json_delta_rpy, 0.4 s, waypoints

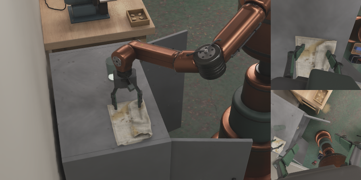R 502 95 1326, 0 0 -100, 0 -100 0, 138. L 436 639 929, -2 -2 -100, -81 -59 3, 92. Camera -309 1710 2177, 41 -62 -67, -85 -53 -3

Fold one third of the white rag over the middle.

{"right": {"position": {"x": -0.4, "y": -1.0, "z": 0.5}}, "left": {"position": {"x": -3.5, "y": 2.3, "z": 21.6}, "rotation": {"roll": 0.1, "pitch": -0.2, "yaw": -11.4}, "grip": 0.56}}
